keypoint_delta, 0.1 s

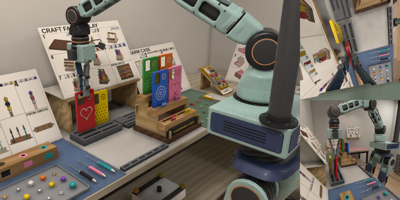R -252 373 1129, 0 100 0, 74 0 -68, 8. Base. Camera 575, 0 34 94, 100 0 0

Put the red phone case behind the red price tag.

R521472496507501495494501507 B500500500
